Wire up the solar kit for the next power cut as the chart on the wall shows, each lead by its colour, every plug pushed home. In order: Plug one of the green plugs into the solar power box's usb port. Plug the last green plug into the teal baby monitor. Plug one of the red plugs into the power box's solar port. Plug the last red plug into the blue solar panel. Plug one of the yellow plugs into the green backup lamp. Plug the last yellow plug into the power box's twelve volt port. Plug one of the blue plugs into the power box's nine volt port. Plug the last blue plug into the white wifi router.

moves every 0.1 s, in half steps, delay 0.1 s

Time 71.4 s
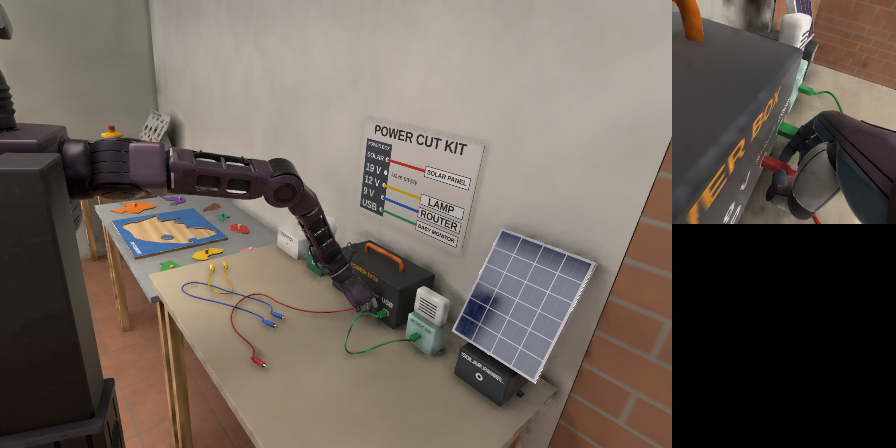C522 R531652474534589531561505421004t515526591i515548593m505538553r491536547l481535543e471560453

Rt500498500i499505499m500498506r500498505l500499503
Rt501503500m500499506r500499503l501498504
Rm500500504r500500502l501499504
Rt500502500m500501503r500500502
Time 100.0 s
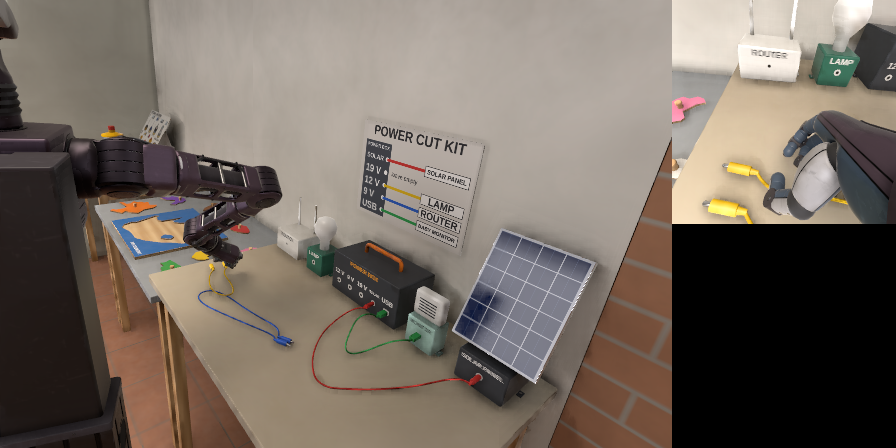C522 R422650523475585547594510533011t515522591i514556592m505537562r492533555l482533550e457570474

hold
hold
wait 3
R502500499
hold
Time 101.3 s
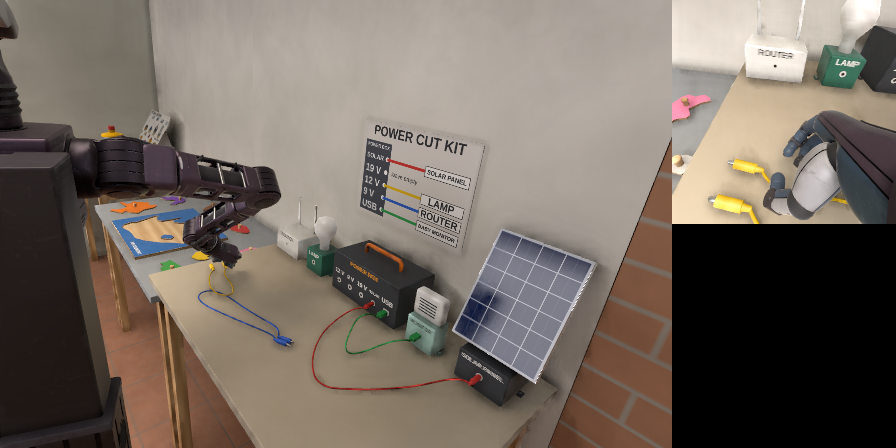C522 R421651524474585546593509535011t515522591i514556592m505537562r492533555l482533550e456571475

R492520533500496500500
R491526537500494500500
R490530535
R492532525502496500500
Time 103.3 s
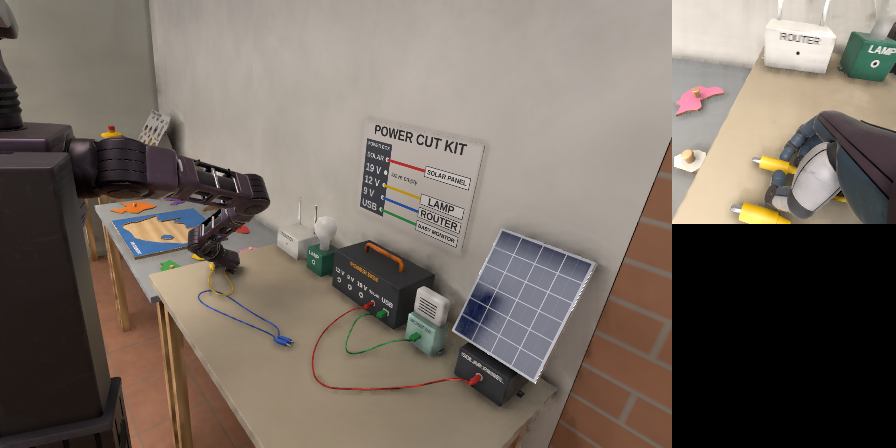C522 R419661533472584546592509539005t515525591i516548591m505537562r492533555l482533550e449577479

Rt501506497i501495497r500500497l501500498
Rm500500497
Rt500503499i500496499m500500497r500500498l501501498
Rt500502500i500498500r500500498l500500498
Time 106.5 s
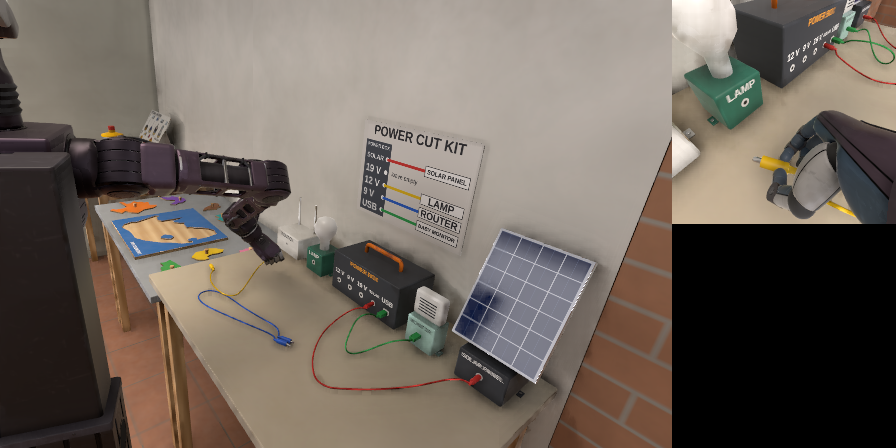C522 R461646524514580558579526444002t514527591i516547591m505537556r492535550l482534545e463565469

R571520486505548505500i501494497l500501498
R564520497503538503500t501507497m500501498r500501498
R558520508503528503500
R548518515
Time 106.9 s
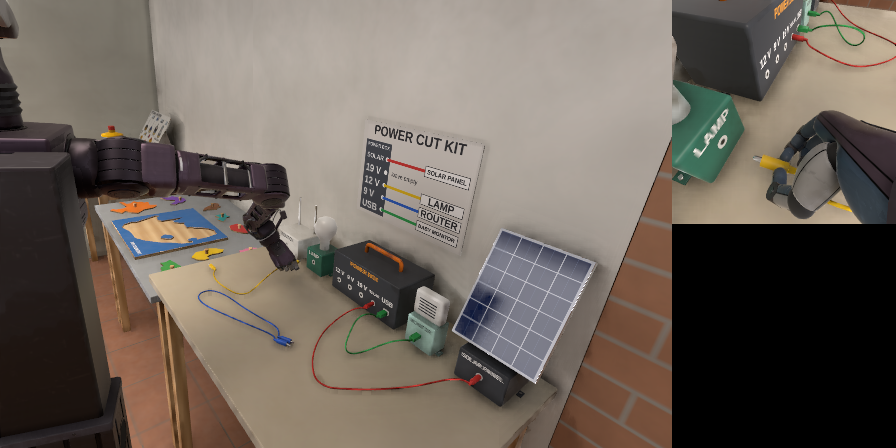C522 R476650523529579554558530424002t515527590i516547591m505538553r492536548l482535543e463567469

R537514519502506500500
R520506513
Rt500506498
Rt500503499i500496498
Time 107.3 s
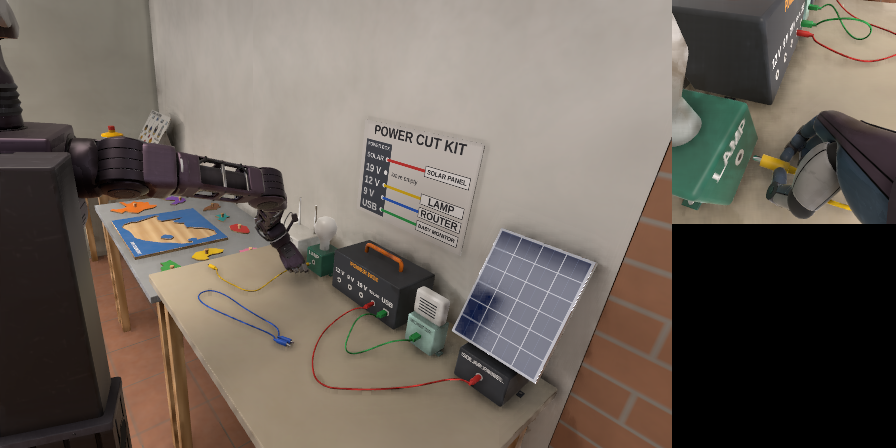C522 R482653526531579553554531422002t515527590i516547591m505538553r492536547l482535543e460570472

Ri500497498m500499501r500500501l500500501
Rm500499502r500499502l500499501
R501500502500498500500m500499503l500499502
R506498508500494500500
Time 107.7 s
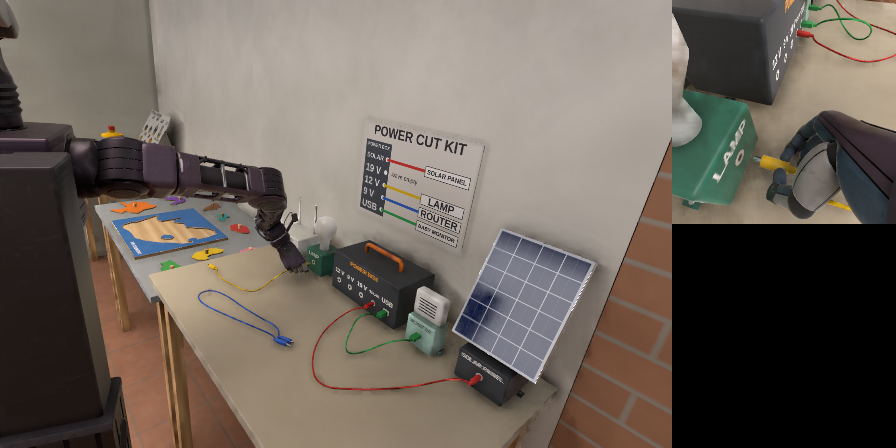C522 R482653526531579553554531422002t515527591i515547591m506537554r492536549l482534544e460570472

R511498513498494500500
R512498511500496500500
R510498509500498500500
R509498506
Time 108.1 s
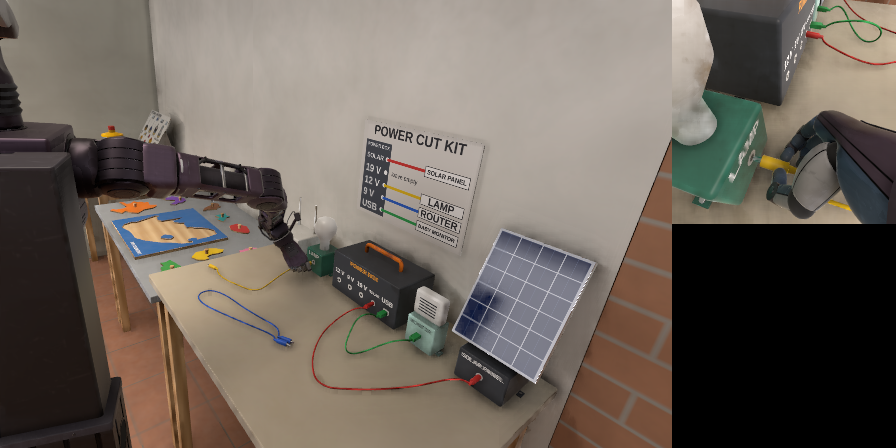C522 R484653529529579554556531424002t515527591i515547591m506537556r492535549l482534545e459571472

R505498505
Rt501503499
Rt502504499i501496498
Ri501495498m500500499l501500499
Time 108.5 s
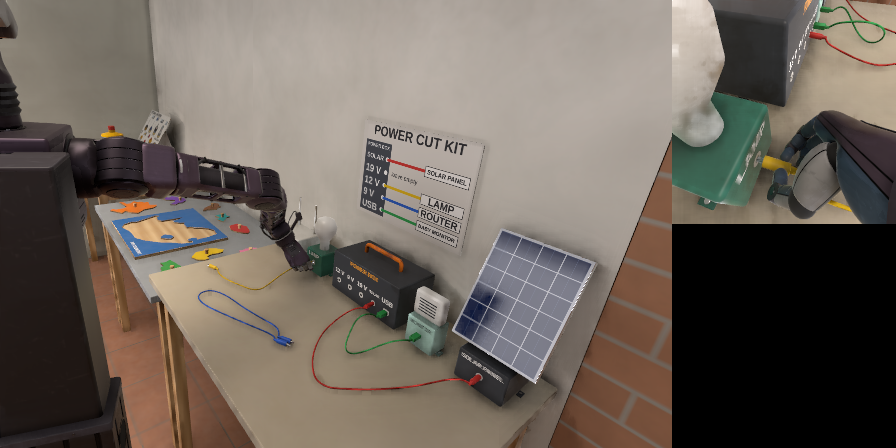C522 R485653529529579554557531424002t514527590i515547591m506537556r492535549l482534545e458571473

Rt502505498i501494497m500501498r500501499l500501499
Rt502508497i502492496
Rt502515492i503486491
R502498500t504522486i505480484
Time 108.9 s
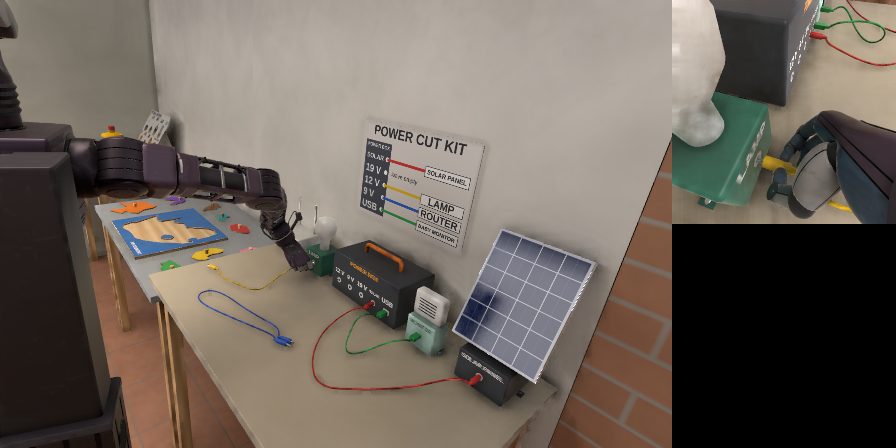C522 R485653529529579554557531424002t515528590i517547591m506538554r492536548l482535544e458571473

Rt504522486i504479483r499500499
Rt505523485m500500499l500500499
R502500500t504523485
Rr500500499
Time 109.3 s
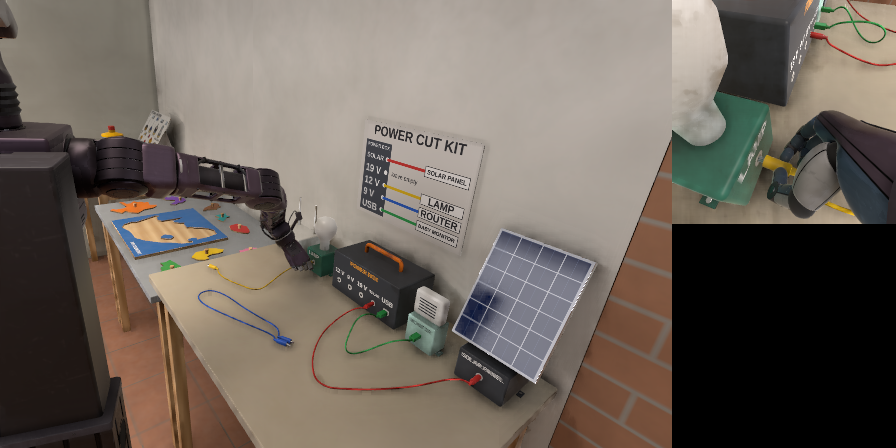C522 R485653530529579554557531424001t514528591i515547592m506538553r491536548l481535544e458571473

hold
R504498501
R507498504
R509498506
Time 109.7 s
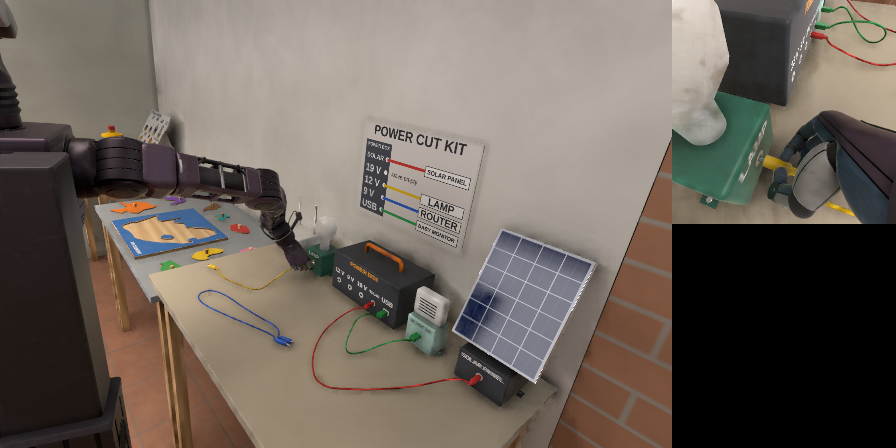C522 R485653530529579554557531424001t514528591i515547592m506538553r491536547l481535543e458571473

R510498511
R511498513
R513496513
R513498513i506478481
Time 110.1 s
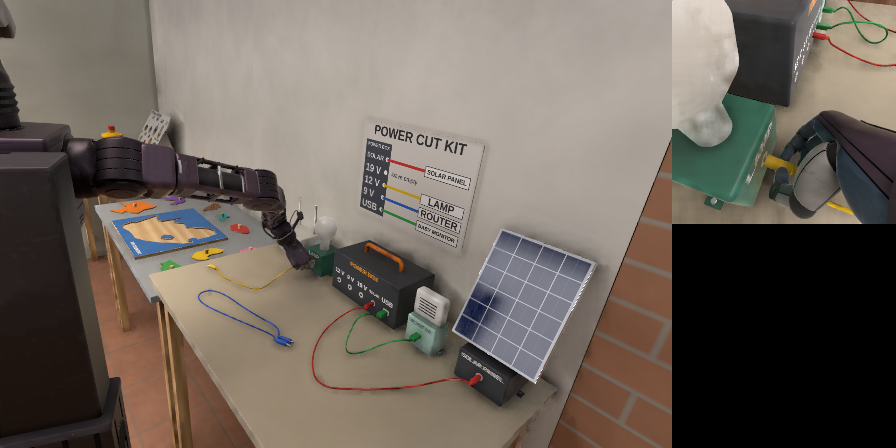C522 R487653531529579553557531424001t513529590i515547592m506538553r491536547l481535543e457572474

hold
R506498510
R503498505t507521487
R500498500
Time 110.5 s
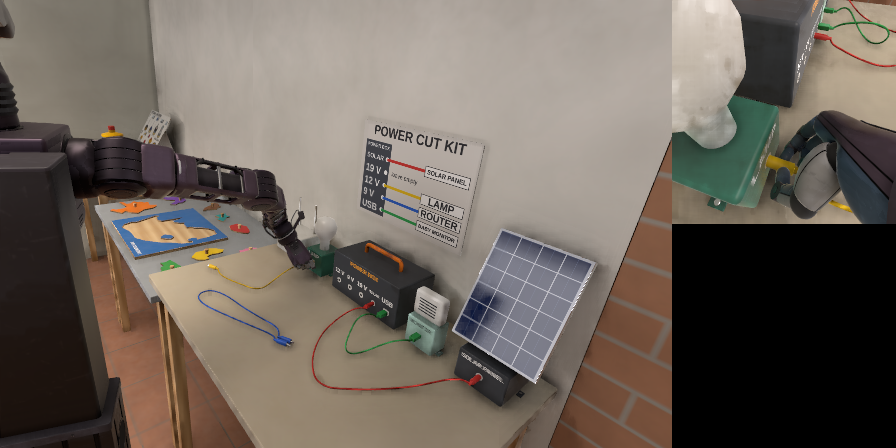C522 R487653531529579553557531424001t512530590i515548592m506538553r491536547l481535543e456573475

R497500495
R496500491
R496500491
hold
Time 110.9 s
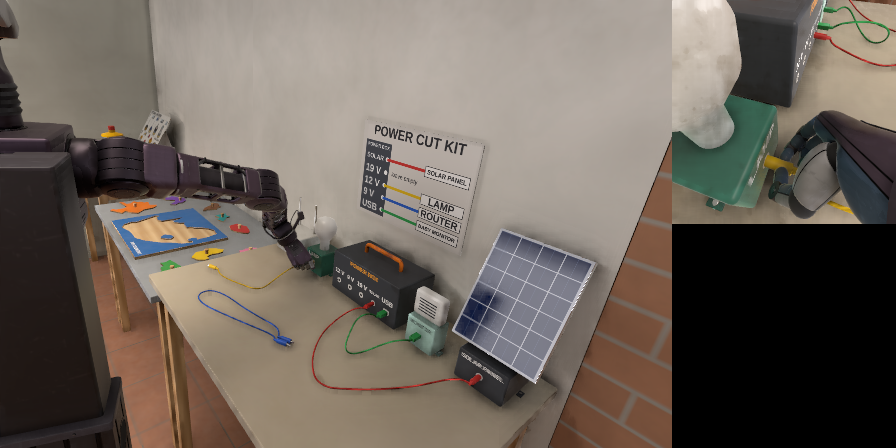C522 R487653531529579554557531424001t514529590i515547592m506538553r491536547l481535543e457572474

R497498495
R497498495
hold
Rt503512494i503488492
Rt500501500i500499500
Rt500498500i500502500
Rt500496500i500504500
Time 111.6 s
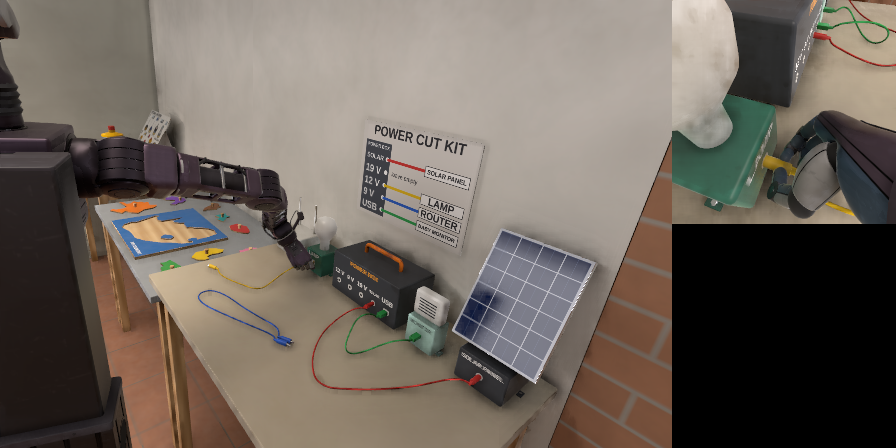C522 R487653531529579554557531424001t514528591i515547592m506538553r491536547l481535543e458572473

Rt500493501i499509499m500499502r500500501l500500501
Rt500493501m500500505r500499504l500500503
Rt500498500m500500505r500499503l500499503
Rt500502499i500501500m500500505r500499505l501498505
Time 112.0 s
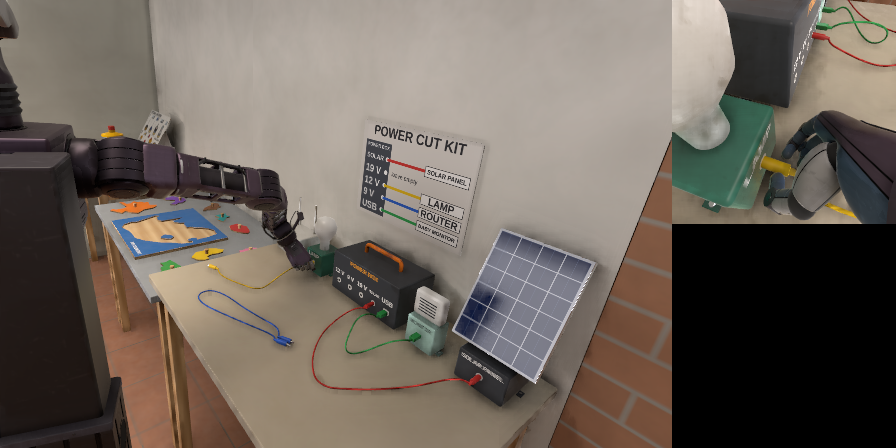C522 R487653530529579554557531424012t514521592i515554592m506537555r491536548l481535544e458572473

Rm500500504r500500503l501498503
Rm500499504r500501503
Rr500500502l500500501
Rl500500502
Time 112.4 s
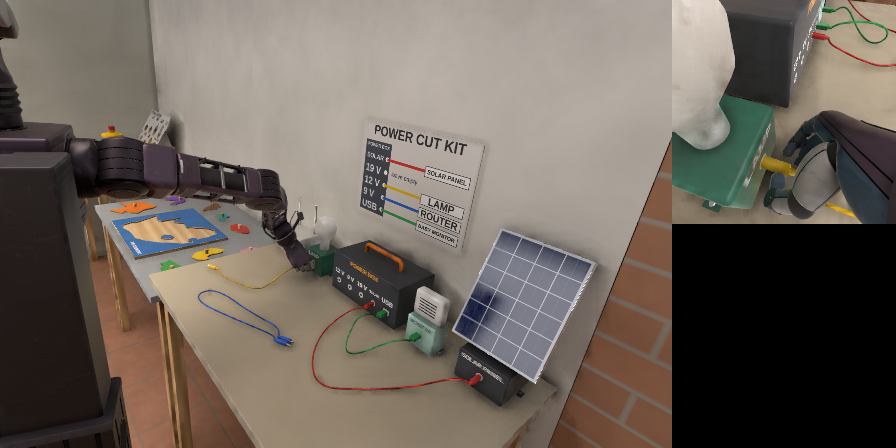C522 R486653530529579554557531424010t514523591i515555592m506537561r491535553l482533548e458572473

hold
R497496497r500499501e499494504
R492486490
R486472480
R476460470501502502500
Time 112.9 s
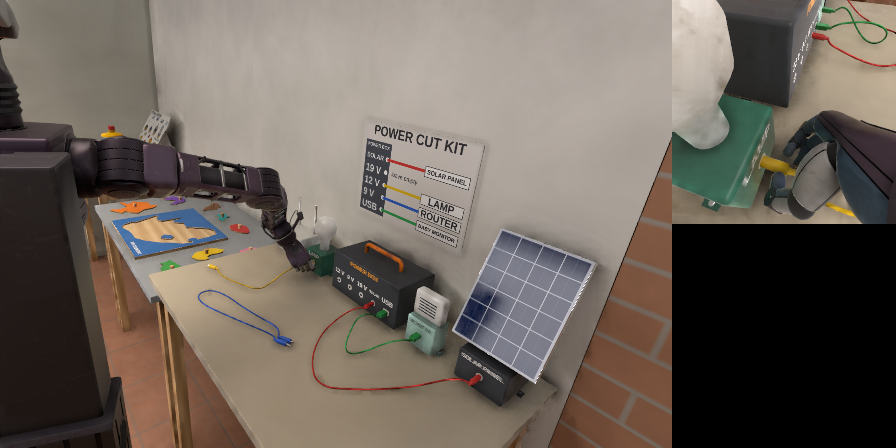C522 R486652530529579554557531424010t514523591i515555592m506536562r492534555l482533550e458570473

R464452461503504507500t500499500i500501500
R449454457504508511500
R438460457504510517500
R437468461504512519500
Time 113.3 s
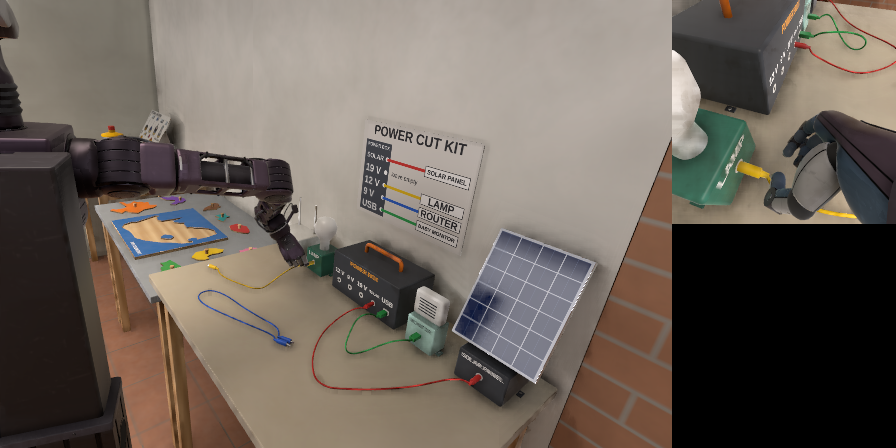C522 R480644523527579554554534423010t514523591i515556592m506536562r492534555l482533550e465563467

R446474467502510517500
R459482474501508513500
R472488481502506509500
R481494491
